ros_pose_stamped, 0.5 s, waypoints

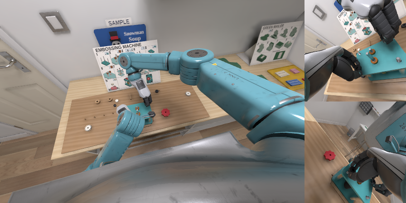R 412 -56 152, -5 -2 -100, -97 -26 5, 18, tips 15 29 124, 24 62 125, 7 63 125. L 344 54 136, 5 2 -100, -91 -42 -5, 18, tips 16 -30 124, 24 -63 125, 6 -63 124. Base. Camera 112 -17 624, 52 -13 -85, -24 -97 0
right_pose: {position: {x: 0.4119, y: -0.0560, z: 0.1520}, orientation: {x: 0.792, y: -0.610, z: -0.016, w: 0.022}}
right_gripper: {position: 0.0183}
right_thumb: {thumb_x: 0.0154, thumb_y: 0.0294, thumb_z: 0.1240}
right_index: {index_x: 0.0243, index_y: 0.0623, index_z: 0.1248}
right_middle: {middle_x: 0.0067, middle_y: 0.0631, middle_z: 0.1251}
left_pose: {position: {x: 0.3437, y: 0.0545, z: 0.1362}, orientation: {x: -0.842, y: 0.539, z: -0.014, w: 0.021}}
left_gripper: {position: 0.0176}
left_thumb: {thumb_x: 0.0158, thumb_y: -0.0302, thumb_z: 0.1236}
left_index: {index_x: 0.0240, index_y: -0.0629, index_z: 0.1253}
left_middle: {middle_x: 0.0063, middle_y: -0.0627, middle_z: 0.1244}
base: {forward: 0.0000, left: 0.0000, turn_left: 0.000}

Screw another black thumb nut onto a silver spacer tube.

right_pose: {position: {x: 0.4126, y: -0.0574, z: 0.1473}, orientation: {x: 0.792, y: -0.610, z: -0.016, w: 0.022}}
right_gripper: {position: 0.0031}
right_thumb: {thumb_x: 0.0163, thumb_y: 0.0417, thumb_z: 0.1200}
right_index: {index_x: 0.0223, index_y: 0.0558, index_z: 0.1233}
right_middle: {middle_x: 0.0061, middle_y: 0.0567, middle_z: 0.1226}
left_pose: {position: {x: 0.3437, y: 0.0544, z: 0.1364}, orientation: {x: -0.842, y: 0.538, z: -0.014, w: 0.021}}
left_gripper: {position: 0.0025}
left_thumb: {thumb_x: 0.0175, thumb_y: -0.0438, thumb_z: 0.1196}
left_index: {index_x: 0.0221, index_y: -0.0529, index_z: 0.1222}
left_middle: {middle_x: 0.0062, middle_y: -0.0582, middle_z: 0.1225}
base: {forward: 0.0000, left: -0.0001, turn_left: 0.000}
